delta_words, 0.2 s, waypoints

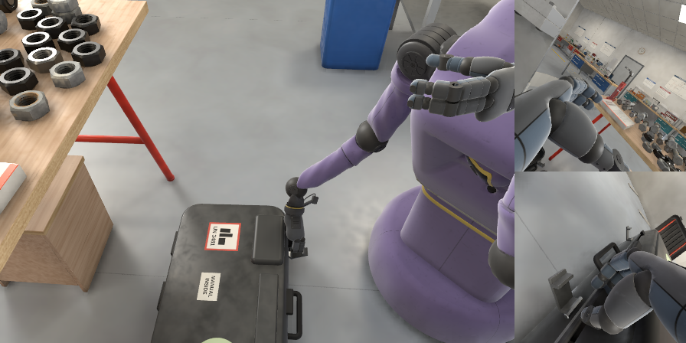R 119 1133 710, -20 98 0, 13 3 -99, 28, tips 19 17 106, 26 60 107, 7 60 107. L 214 275 413, -88 16 45, 47 10 88, 83, tips 17 11 104, 26 -92 107, 7 -92 107. Camera 1296, 0 74 68, 100 0 0

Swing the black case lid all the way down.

R left 2 down 8 away 2 tipaway 1 close 15t497525492i500482493m500490497 L right 0 tipaway 0i500500500m500500500
